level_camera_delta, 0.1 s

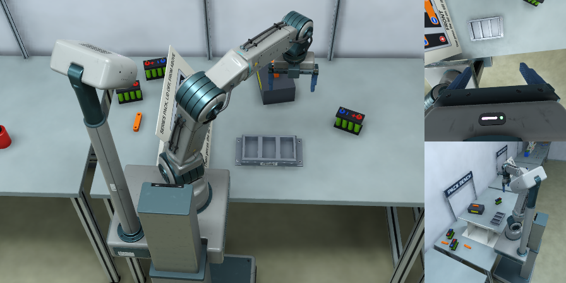R 169 1219 1155, 0 100 0, 100 0 -9, 110. Base. Camera 1660, -4 79 62, 100 5 0

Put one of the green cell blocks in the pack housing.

R515510512500493500496
